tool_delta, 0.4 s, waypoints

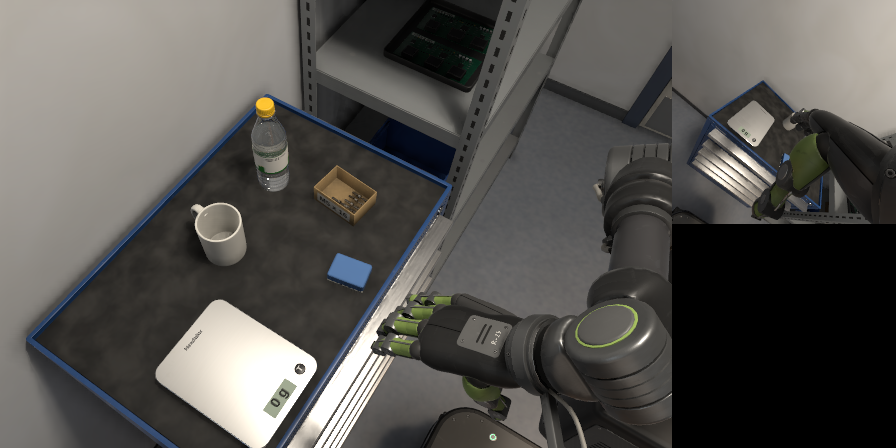R 114 568 173, 0 100 0, -84 0 54, 83, tips 16 -17 107, 25 115 101, 7 117 106, -12 117 101, -32 109 82. Camera 912, 2 85 53, 100 -2 0

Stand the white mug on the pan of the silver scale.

R488541519496507511500t500518504i500491504m500495502r500496503l500498501
